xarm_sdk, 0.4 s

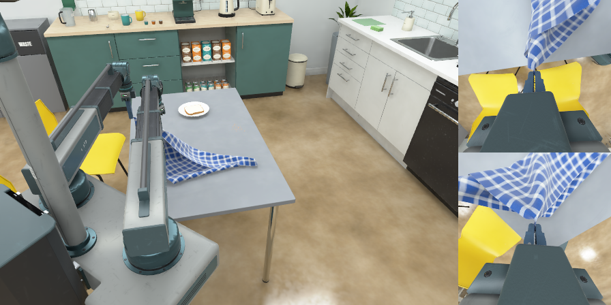R 584 330 980, 0 0 -100, 2 -100 0, 2. L 623 546 980, 0 0 -100, -75 -66 0, 2. Camera -264 -586 1763, 68 43 -59, 54 -84 0
right.set_servo_cartesian([584.4, 330.5, 980.2, 179.8, 0.0, 1.2])
right.set_gripper_position(26)
left.set_servo_cartesian([622.9, 545.9, 979.8, 179.9, -0.1, -48.4])
left.set_gripper_position(19)

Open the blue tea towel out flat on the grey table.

right.set_servo_cartesian([584.8, 330.3, 1028.0, 179.8, 0.0, 1.2])
right.set_gripper_position(39)
left.set_servo_cartesian([623.2, 545.6, 1028.5, 180.0, -0.1, -48.4])
left.set_gripper_position(41)
